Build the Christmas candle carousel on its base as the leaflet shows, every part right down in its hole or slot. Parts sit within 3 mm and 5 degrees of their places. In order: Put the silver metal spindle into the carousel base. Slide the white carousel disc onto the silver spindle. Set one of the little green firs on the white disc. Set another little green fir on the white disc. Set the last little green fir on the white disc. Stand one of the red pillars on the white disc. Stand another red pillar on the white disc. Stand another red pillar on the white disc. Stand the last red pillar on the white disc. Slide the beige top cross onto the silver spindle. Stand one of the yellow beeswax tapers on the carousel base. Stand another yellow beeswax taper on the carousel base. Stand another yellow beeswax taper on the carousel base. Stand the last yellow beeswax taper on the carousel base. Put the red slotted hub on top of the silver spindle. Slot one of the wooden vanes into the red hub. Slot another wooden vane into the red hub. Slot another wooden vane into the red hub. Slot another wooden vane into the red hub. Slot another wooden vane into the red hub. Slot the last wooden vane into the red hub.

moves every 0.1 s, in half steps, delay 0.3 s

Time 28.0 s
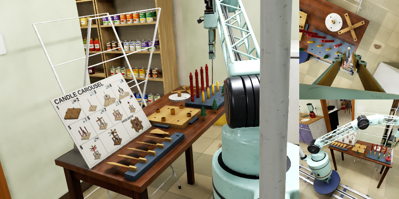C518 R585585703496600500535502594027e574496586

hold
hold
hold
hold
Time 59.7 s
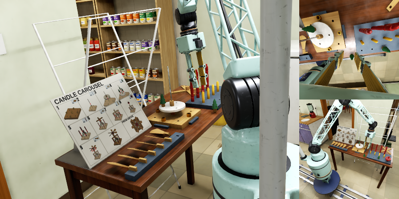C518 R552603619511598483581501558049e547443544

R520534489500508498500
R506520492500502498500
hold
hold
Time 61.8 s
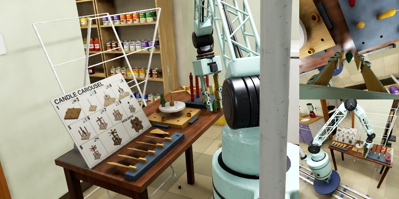C518 R565632610509598481590500543049e557454556

hold
hold
hold
hold
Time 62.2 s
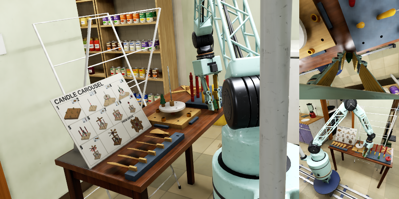C518 R565632610509598481590500543029e557454556

R496482499
R489464496500502500500
R470444497500510500500
R449436500500518500500
R428430509498526499500
R416436518498532500500
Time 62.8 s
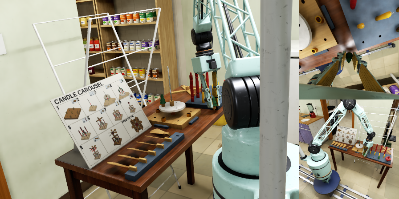C518 R562625610508598482592500540029e555449552

R406446520498536500500
R400454520499538502500
R395466515499536502500
R398480510499532504500
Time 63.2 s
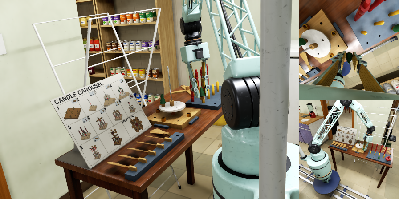C518 R545611613506598481598497519029e546444546

R411502505499524504500
R431518502501516504500
R457528500501510504500
R481528498
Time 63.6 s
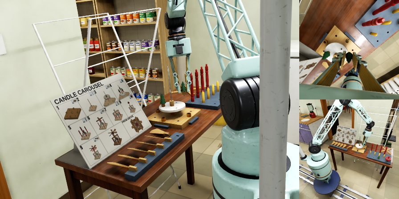C518 R523606615502598479600497496029e537445545

R496520499
hold
R500500500
hold
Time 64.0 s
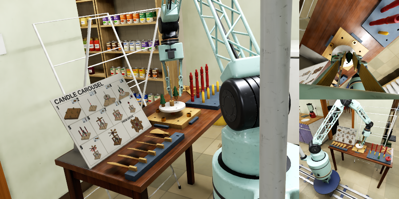C518 R518611615500598479600498491029e534447548

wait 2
R500502502
R500504502
R502508501
R502510500
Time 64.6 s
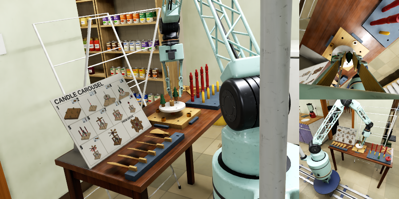C518 R518611615500598480600498491029e534447548

R500512500
R500512500
R500512500
R500510500
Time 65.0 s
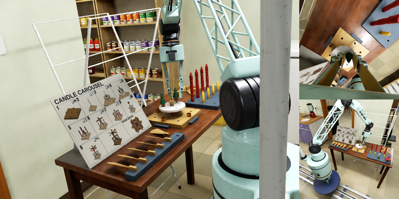C518 R518613615500598480600498492029e534448549

R500510500
hold
hold
hold
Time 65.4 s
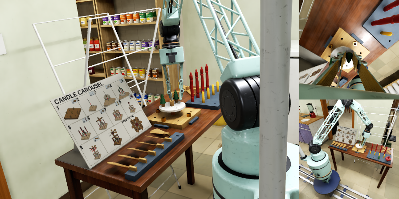C518 R518616615500598480600498491029e534450550

hold
hold
hold
R500500500500500500519
